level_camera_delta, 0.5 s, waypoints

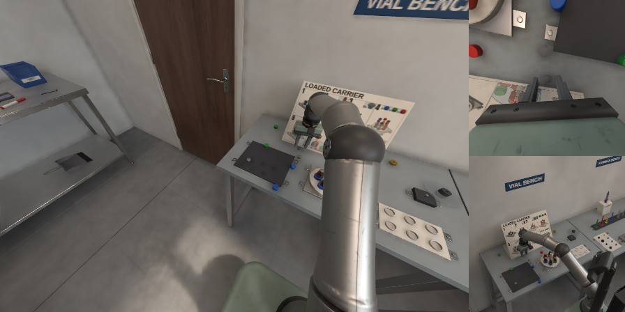R 327 518 570, 0 100 0, -96 0 27, 35. Base. Camera 557, 0 72 69, 100 0 0

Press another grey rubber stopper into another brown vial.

R500510504501501500500 B500500500
